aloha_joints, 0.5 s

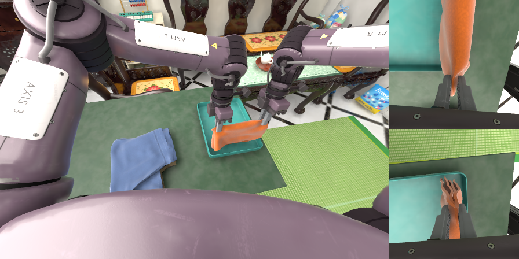R joints 127 39 -137 100 -74 32 37, 456 -273 934, -20 -4 -98, -95 -22 21, 13. L joints 113 -2 -111 85 -68 36 100, 415 -83 934, -20 -5 -98, -96 -21 21, 10. Torso joints 677. Base. Head 2 58. Camera 126 0 1374, 53 2 -85, 4 -100 0
[1.965, -0.036, -1.933, 1.478, -1.184, 0.630, 1.754, 0.09, 2.224, 0.678, -2.393, 1.742, -1.297, 0.558, 0.645, 0.11, 0.677, 0.000, 0.000, 0.000, 0.037, 1.004]

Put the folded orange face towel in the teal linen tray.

[1.926, -0.051, -1.959, 1.452, -1.162, 0.595, 1.743, 0.06, 2.169, 0.665, -2.393, 1.714, -1.263, 0.523, 0.661, 0.08, 0.677, 0.000, 0.000, 0.000, 0.038, 1.004]
